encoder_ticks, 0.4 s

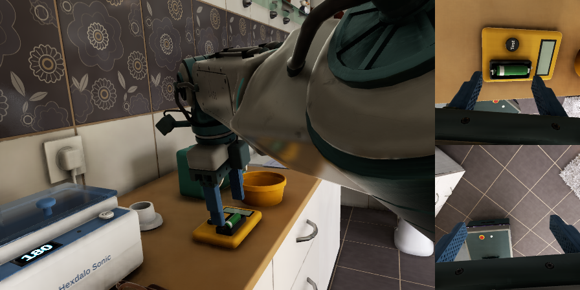R joints 48 0 68 0 -116 0, 725 -239 244, 0 0 -100, 0 -100 0, 110. L joints 4 39 91 46 -86 45, 504 475 64, 14 -14 -98, 69 -70 20, 65. Torso joints 915. Camera 40 615 267, 94 -26 -20, -28 -96 -6
2595,2048,2818,2047,733,2048,110,2091,2486,3086,2577,1065,2564,65,915

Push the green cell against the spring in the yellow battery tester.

2595,2048,2820,2047,732,2048,110,2125,2461,3094,2505,974,2575,65,915
